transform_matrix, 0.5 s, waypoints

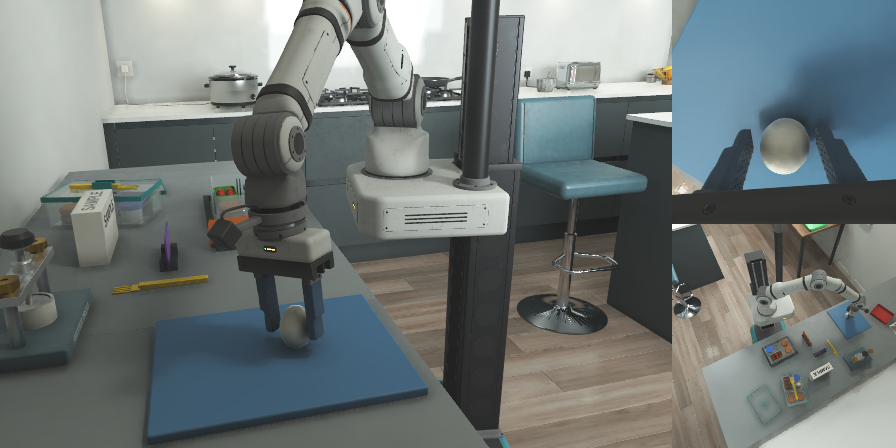R 302 637 44, -9 6 -99, 81 -58 -10, 55. Base. Camera 291 1267 383, -7 -95 -32, -100 7 -2
matrix: 0.582 0.809 -0.086 0.302 0.813 -0.579 0.060 0.637 -0.001 -0.105 -0.995 0.044; gripper: 0.055
base: 0.000 0.000 0.000

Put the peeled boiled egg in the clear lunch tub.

matrix: 0.582 0.808 -0.085 0.302 0.813 -0.579 0.062 0.637 0.001 -0.105 -0.994 0.040; gripper: 0.052
